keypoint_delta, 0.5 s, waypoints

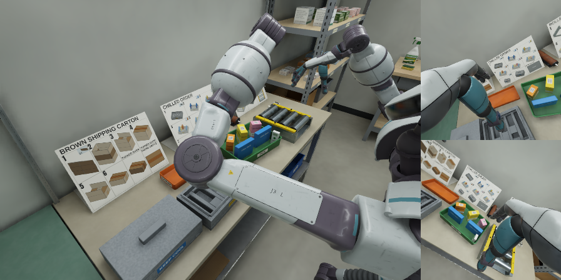R 469 418 998, -1 100 -3, -80 0 60, 119, tips 21 -13 152, 30 130 154, 6 130 155. L 94 359 819, 0 100 0, 80 0 -60, 119, tips 21 14 152, 30 -130 154, 6 -130 154. Base. Camera 1671, 1 59 81, 100 -1 0

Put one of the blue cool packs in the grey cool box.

R362585534492500488508501507 L500500500 B500500500
